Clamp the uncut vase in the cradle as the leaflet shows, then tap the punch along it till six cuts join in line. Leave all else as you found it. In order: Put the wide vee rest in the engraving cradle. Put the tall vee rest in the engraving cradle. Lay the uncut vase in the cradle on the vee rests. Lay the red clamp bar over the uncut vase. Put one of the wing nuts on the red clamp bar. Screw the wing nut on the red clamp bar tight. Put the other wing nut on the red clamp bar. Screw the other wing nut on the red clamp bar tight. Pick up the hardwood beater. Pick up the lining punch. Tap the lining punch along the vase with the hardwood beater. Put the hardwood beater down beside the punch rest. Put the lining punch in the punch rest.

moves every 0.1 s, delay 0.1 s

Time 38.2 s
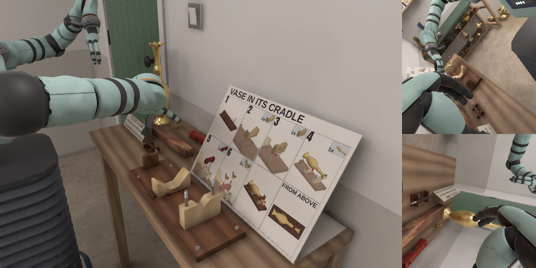C526 R475575451549560564425491566081t513479597i518599598m503600599e437536344 L403552524503600503453498588055t513495605i518428605m503427605e344551572

R479498552512497488500
R480499545511497490500
R481499538509497491500
R483499533507498492500
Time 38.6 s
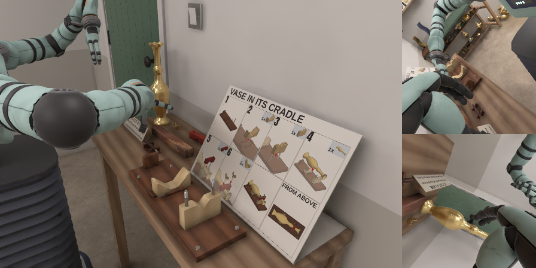C526 R467574473555539574422493562081t513479597i518600598m503601599e449543356 L403552524502600503453498588055t513495605i518428605m503427605e344550572

R481500537508498491500
R478500546510498489500
R478501552510498488500
R480504553510498489500
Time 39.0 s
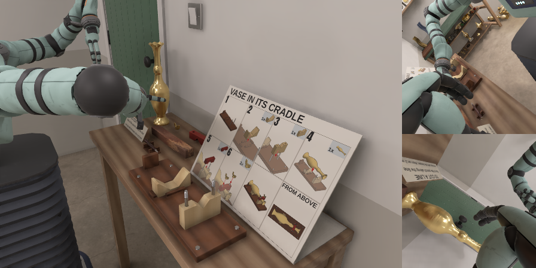C526 R458573490556521580419496558081t513479597i518600597m503601599e458539375 L403552524503600503453498588055t513495605i518428605m503427605e344550572

R482508553508498491500
R483513552506499492500e505526558
R485520549504499495500e499527555
R487525546503499498500e494529550
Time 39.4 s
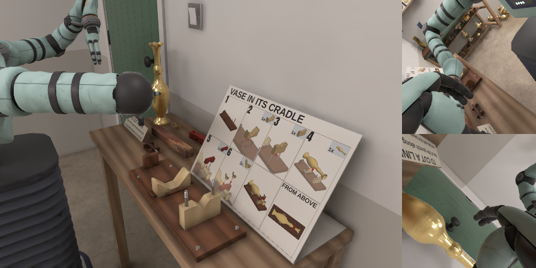C526 R450577513556503583417501556081t513479597i518600597m503601599e463549400 L403552524503600503453498588055t513495605i518428605m503427605e344550572

R488524542501500499500
R489522539
R492516530
R494510519
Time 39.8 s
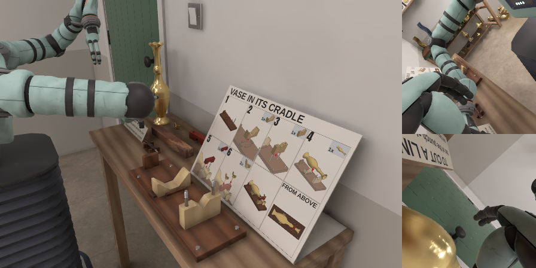C526 R445588533556500583417502556081t513479597i518600597m503601599e460561420 L403552524503600503453498588055t513495605i518428605m503427605e344550572

R497505509
hold
hold
R499498499
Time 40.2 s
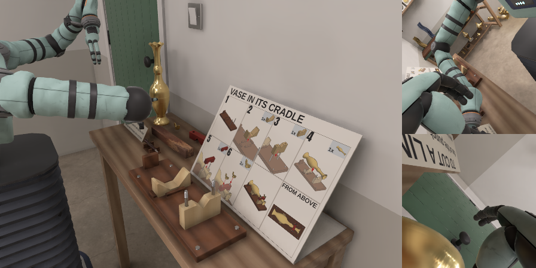C526 R444592538556500583417502556081t513479597i518600597m503601599e457564425 L403552524503600503453498588055t513495605i518428605m503427605e344550572

hold
R499498498
R500499494
R500499491
R500499487e503498493
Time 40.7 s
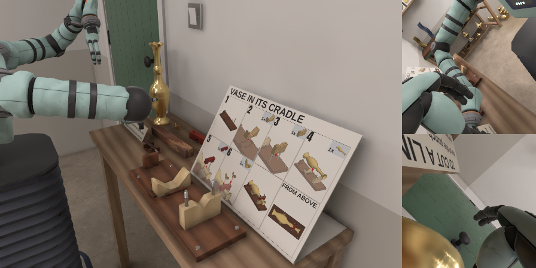C526 R444592538556500583417502556081t513479597i518600597m503601599e457564425 L403552524503600503453499588055t513495605i518428605m503427605e344551572

R500499486
R499498488
R499498491
R499499495
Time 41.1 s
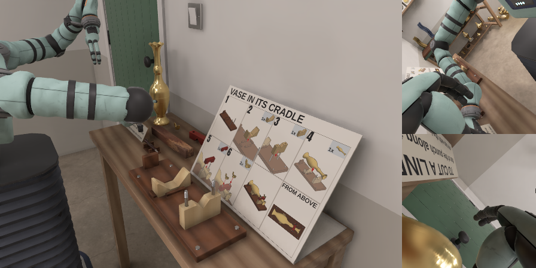C526 R444592532556500583417502556081t513479597i518600597m503601599e459563421 L403552524503600503453499588055t513495605i518428605m503427605e344551572

hold
hold
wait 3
R500498498
hold
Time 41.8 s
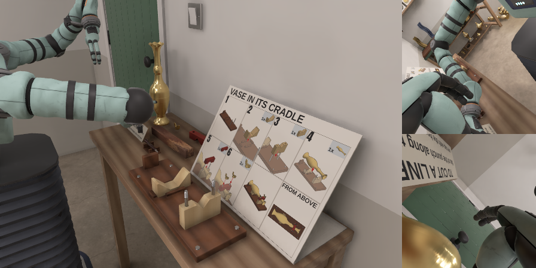C526 R444592531556500583417502556081t513479597i518600597m503601599e459563420 L403552524503600503453498588055t513495605i518428605m503427605e344551572

R500498498
hold
hold
R501499503
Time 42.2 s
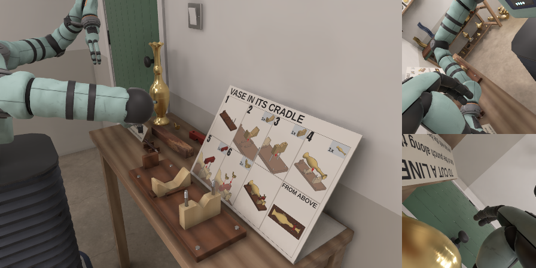C526 R444592531556500583417502556081t513479597i518600597m503601599e459563419 L403552524503600503453498588055t513495605i518428605m503427605e344551572

R505499508
R510499515
R513500520
R515500520e494504516
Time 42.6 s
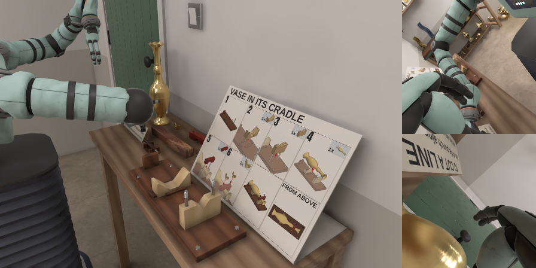C526 R447592535556500583417501556081t513479597i518600597m503601599e458564422 L403552524503600503453498588055t513495605i518428605m503427605e344551572

R514499519e494502516
R513499517e493503515
R511498514e493503513
R507497510
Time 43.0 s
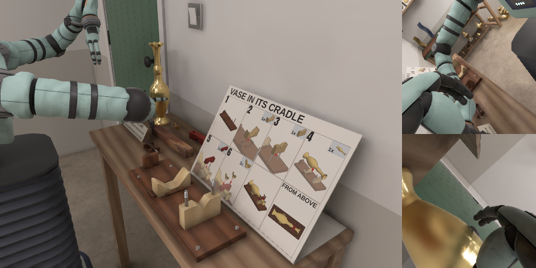C526 R454593544555500583417501555081t513479597i518600597m503601599e456566429 L403552524503600503453498588055t513495605i518428605m503427605e344550572

R504498506
R502498502
hold
hold
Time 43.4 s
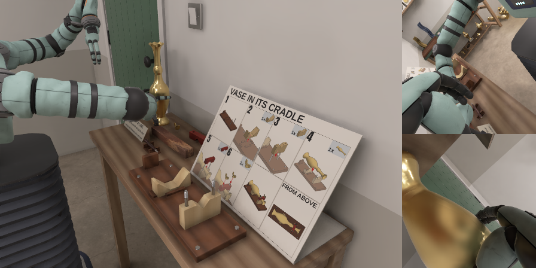C526 R456593548556500583417502556081t513479597i518600597m503601599e454566432 L403552524503600503453498588055t513495605i518428605m503427605e344550572

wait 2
Rt500505503i500496503m500495503
hold
Ri500495503m500495503
Ri500494503m500495503
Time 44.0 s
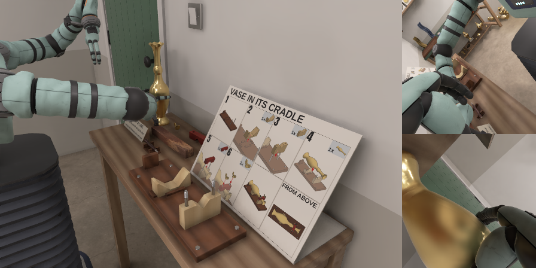C526 R456593548556500583417502556081t513482599i518597600m503597601e454566432 L403552524503600503453499588055t513495605i518428605m503427605e344550572

Ri500494504m500495503
Rt500501501m500495503
Rt500502501i500495502m500495502
Rt500503502i500495502m500495501
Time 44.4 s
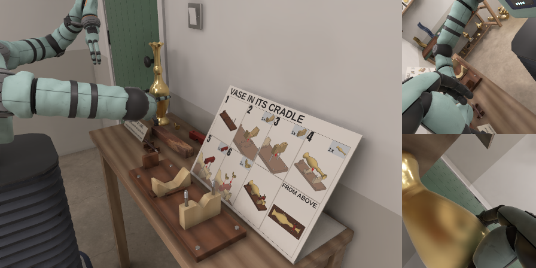C526 R456593548556500583417502556081t513484600i518591603m503591605e454566432 L403552524503600503453499588055t513495605i518428605m503427605e344550572

Rt500505503m500495501
Rt500505502m500495500
Rt500506502i500502499m500495500
Rt500502501m500495500
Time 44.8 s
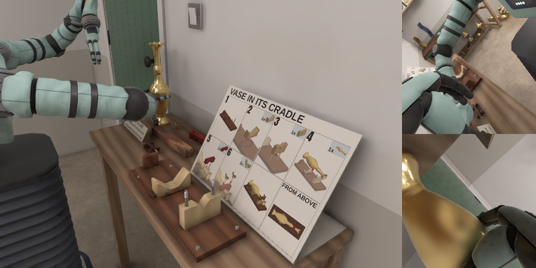C526 R456593548556500583417502556081t513486602i518589604m503586605e454566432 L403552524503600503453498588055t513495605i518428605m503427605e344550572

Rt500510503i500496501m500499500
Rt501522505i500488503m500493500
Rt501533504i500480504m500489500
R499498499t501533503i499479504m500486501
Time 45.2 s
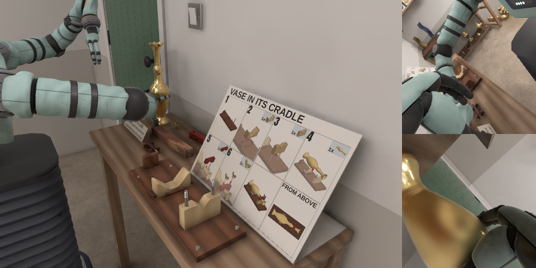C526 R456593548556500583417502556081t512492604i518587605m503586605e454566432 L403552524503600503453498588055t513495605i518428605m503427605e344550572

Rt501535502i499476503m500482499
hold
R499497499i500477503
Ri500479502
R499495499
R499492499
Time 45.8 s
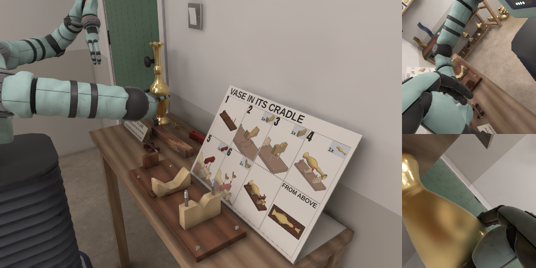C526 R456593548556501583417502556080t513492604i518585605m503584605e454566432 L403552524503600503453499588055t513495605i518428605m503427605e344551572

R499488499
R498485498501500501500
R498481497t498534502i499479503
R499479494500502502500
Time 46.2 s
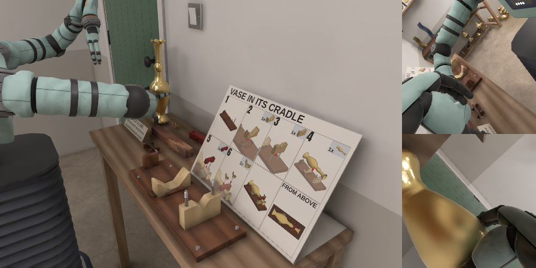C526 R456589548556501583417501556080t514492604i518585605m504584605e455564431 L403552524503600503453499588055t513495605i518428605m503427605e344550572

R500478489500504504500
R502478484501505506500e508482489
R504479478501507508500e508481486
R505481473500509511500e508483481
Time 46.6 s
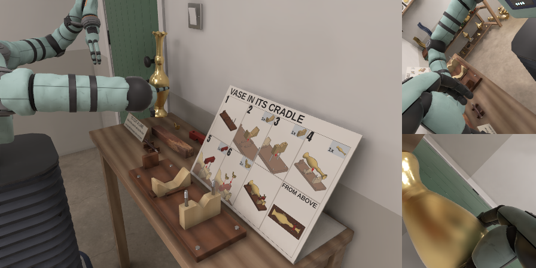C526 R457581544560504580420496560080t514492604i518585605m504584605e458557427 L403552524503600503453499588055t513495605i518428605m503427605e344551572

R504484468501510513500e508486477
R505489462501512515500e507490474
R507493458500513516500t497534502m500484500e506494471
R508495457501514516500e505497469
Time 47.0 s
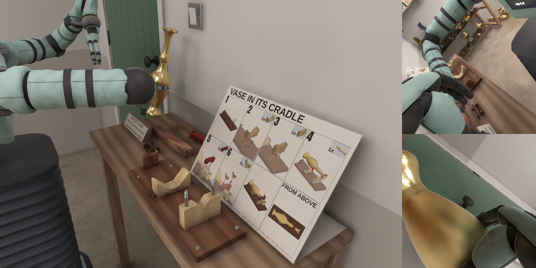C526 R461576530570517570433481572080t514492604i518585605m503584605e462550417 L403552524503600503453499588055t513495605i518428605m503427605e344551572

R507496457501515517500e504498470
R507497458501515517500e503498469
R507499458501514517500e501499470
R507499458501514517500e499498470
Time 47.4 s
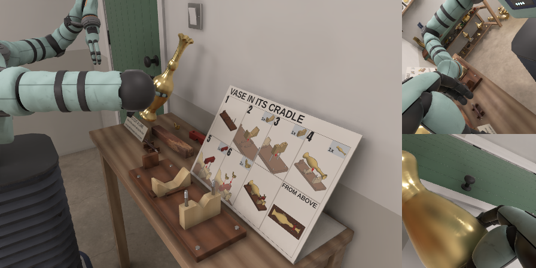C526 R465576510576535554457466583080t513491604i518584606m504584606e463548402 L403552524503600503453499588055t513495605i518428605m503427605e344551572

R507500459500515517500e498496471
R507500459500515517500e496496473
R508500458501515517500e495493470
R509501458501514517500e493490469
